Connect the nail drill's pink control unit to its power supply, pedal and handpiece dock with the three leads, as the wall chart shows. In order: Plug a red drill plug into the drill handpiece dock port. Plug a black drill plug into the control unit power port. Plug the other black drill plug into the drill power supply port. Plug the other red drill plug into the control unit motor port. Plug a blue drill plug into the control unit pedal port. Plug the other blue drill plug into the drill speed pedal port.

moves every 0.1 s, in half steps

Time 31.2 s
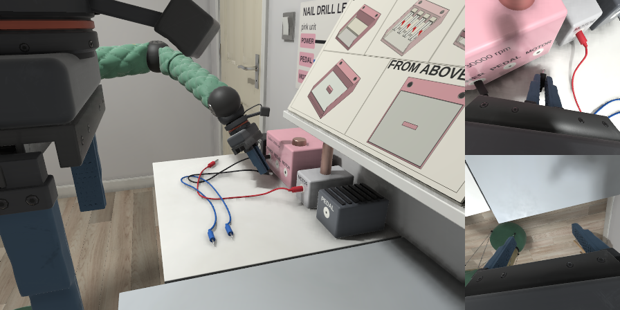C522 R474537296500600500526500403110e375537239 L520592455551583478460500408011e425526571

L481458570500472500500
L473476600500460500500
L467492613500452500500e459492548
L467498613501450502500e462492541
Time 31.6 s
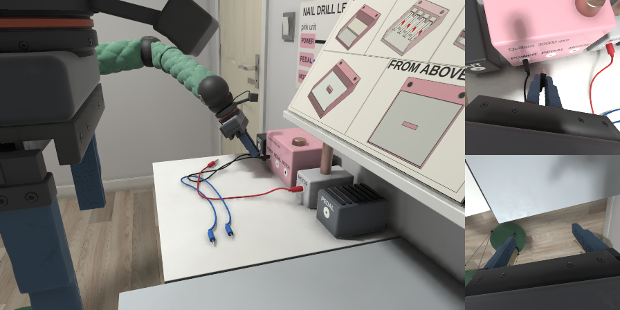C522 R474537296500600500526500403110e375537239 L514588475555583494489500401011e416522581

L466498615501450502500e458494543
L467496610501452502500
L476502598500458500500
L489512579500468500500
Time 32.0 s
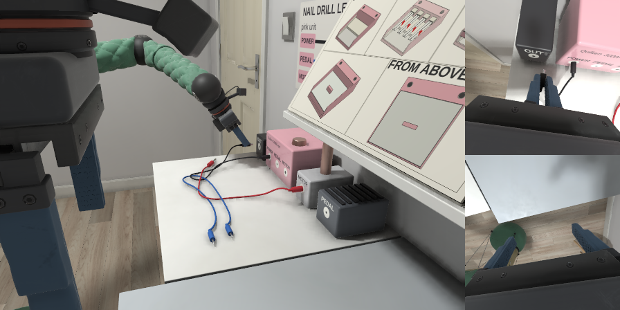C522 R474537296500600500526500403110e375538239 L509589497554583512522500402011e406521590

L504522546501482502500
L518524519
L521516508
L517504506
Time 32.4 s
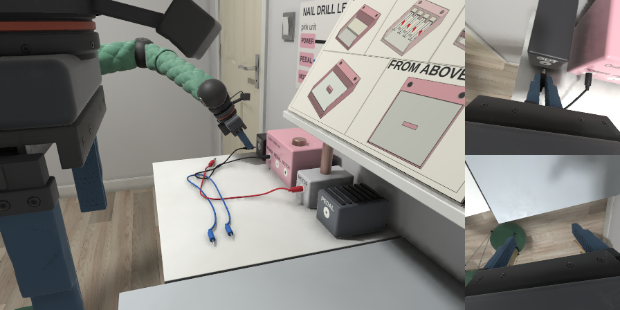C522 R474537296500600500526500403110e375538239 L512594502552584515527501404011e406524591

L508496505
L499496503499500498500
hold
L498498501
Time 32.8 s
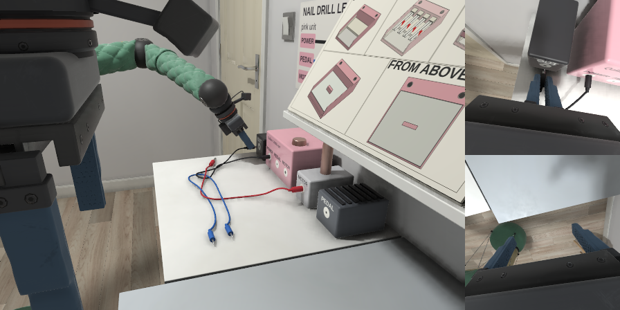C522 R474537296500600500526500403110e375538239 L513593502553583515527500404011e406524591

hold
hold
hold
L501496502
L506496503
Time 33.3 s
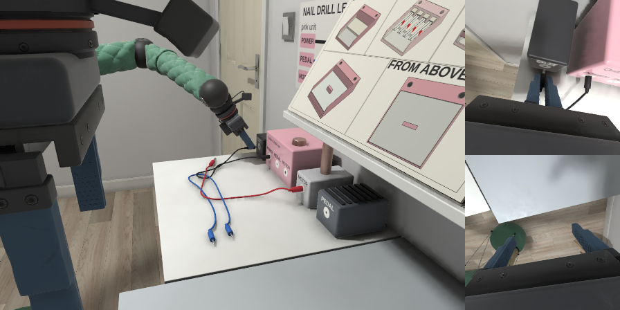C522 R474537296500600500526500403110e375538239 L514593502553583515527500404011e406524591

L509496504
L508498505
L506498503
L509496504
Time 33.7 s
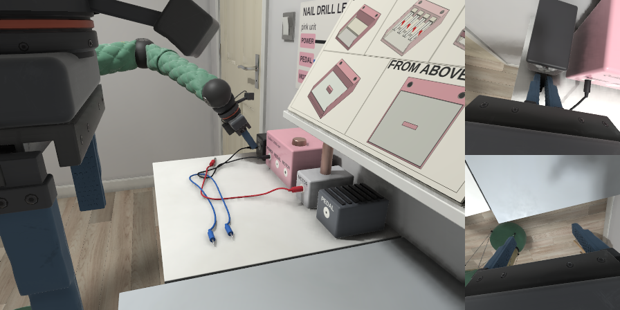C522 R474537296500600500526500403110e375538239 L515593503553584515527500404011e407524590

L510496506
L512496505
L512496505
L512496505
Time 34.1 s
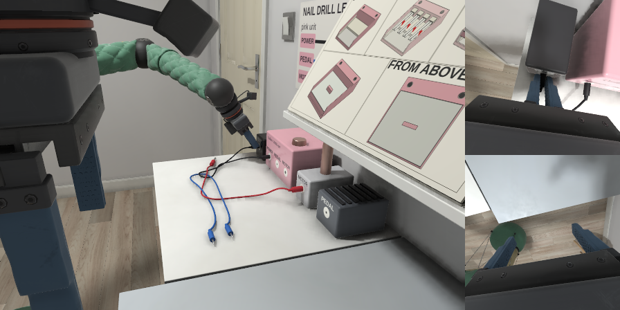C522 R474537296500600500526500403110e375538239 L517593503552584515527500404011e407524590

L510498506
L510498506
L513498506
L498498501500500500500
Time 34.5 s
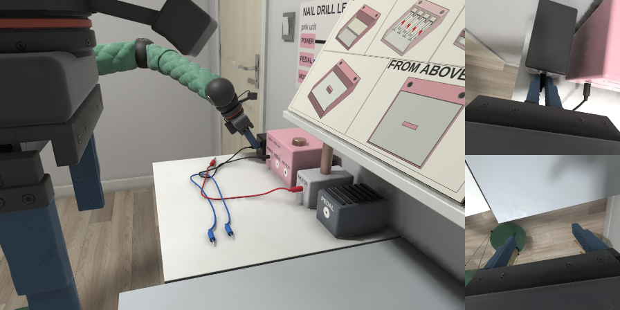C522 R474537296500600500526500403110e375537239 L517593503551585515527500404011e407524589

L499498503501500497500
hold
hold
hold
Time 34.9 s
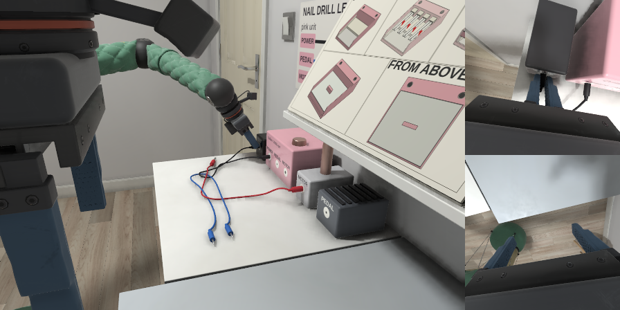C522 R474537296500600500526500403110e375538239 L517593503552584515527500404011e407524590

hold
L498498501501500497500
L497498502
hold
hold
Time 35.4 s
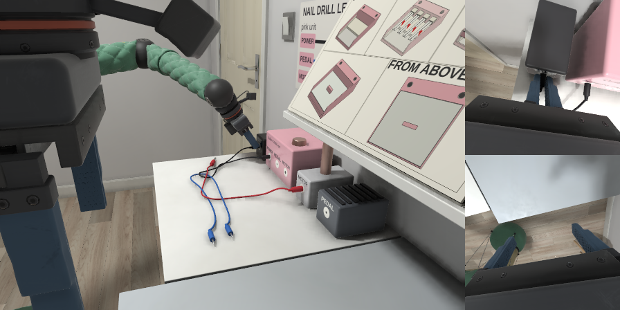C522 R474537296500600500526500403110e375538239 L517593503553583515527500404011e407525590

hold
hold
L496498500500500500525
hold
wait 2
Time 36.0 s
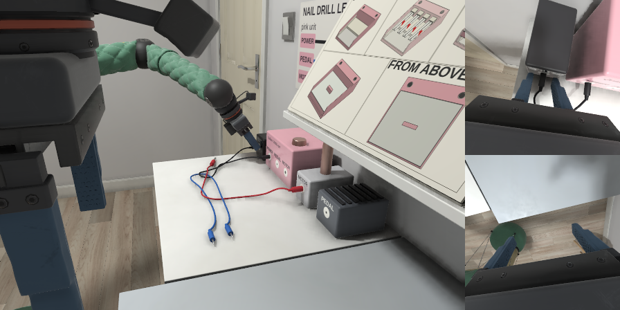C522 R474537296500600500526500403110e375538239 L517594503553583515527500404036e407525590

hold
hold
L497494502
L486478499
L472460496500496500510
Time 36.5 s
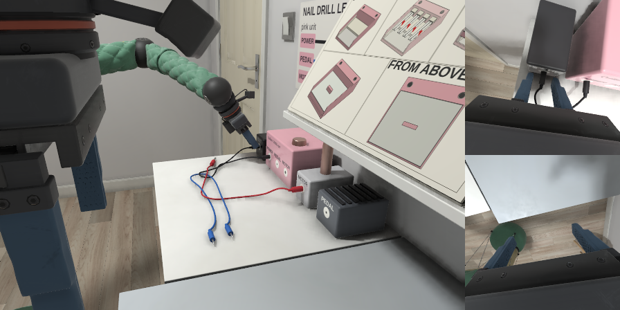C522 R474537296500600500526500403110e375538239 L515591503553584515527501404036e406524590

L457454490499482503500
L446460483497466506500
L440476477495448508500
L439490476494436510500
